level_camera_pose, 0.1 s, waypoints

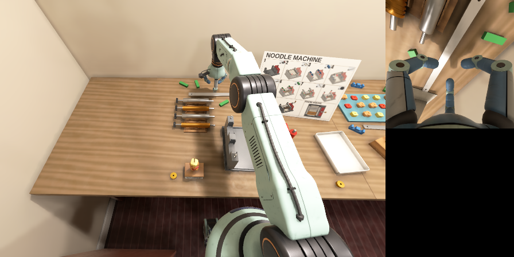R 119 626 687, 0 100 9, 1 -9 100, 47, tips 0 -32 133, 27 16 133, -27 16 133. Base. Head 0 57. Camera 696, 0 84 54, 100 0 0
R530657422500600509501491600047t500500500i500500500m500500500 B500500500 E500500

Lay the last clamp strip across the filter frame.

R534662423500600509501491600047m500500499 E502499
